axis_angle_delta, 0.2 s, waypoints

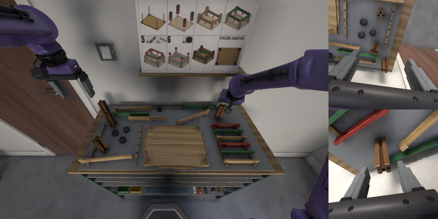R 590 -336 139, 39 -14 -91, 34 94 0, 58. L 492 325 305, 0 0 -100, 0 100 0, 94. Base. Camera 130 -1 592, 69 -1 -72, -1 -100 0

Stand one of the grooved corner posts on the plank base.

right position: 1.5 -0.6 -3.3
left position: 0.0 0.0 0.0
base: 0.0 0.0 0.0
